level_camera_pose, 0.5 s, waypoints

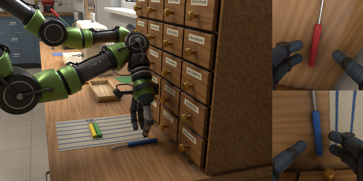R 22 372 793, 0 100 0, -34 0 94, 32, tips 0 -25 145, 12 24 147, -12 24 147. L 75 371 1342, 11 99 8, 80 -14 58, 44, tips 0 31 146, 12 -30 147, -12 -30 147. Base. Camera 426, 0 31 95, 100 -1 0
R505593448500600500466500594032t500500500i500500500m500500500 L519593586511599508580486558044t500500500i500500500m500500500 B500500500

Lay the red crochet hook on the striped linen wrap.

R504602447i500501500 L520601585511599509576486563044t500501500
